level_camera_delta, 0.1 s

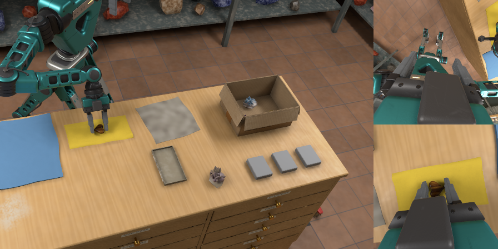R -155 1297 1087, 20 82 -54, -94 0 -34, 42. L -120 1002 1470, 0 100 0, -42 0 -91, 94. Camera 1319, 10 74 66, 99 -14 0

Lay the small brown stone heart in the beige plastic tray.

R500500500500500500485
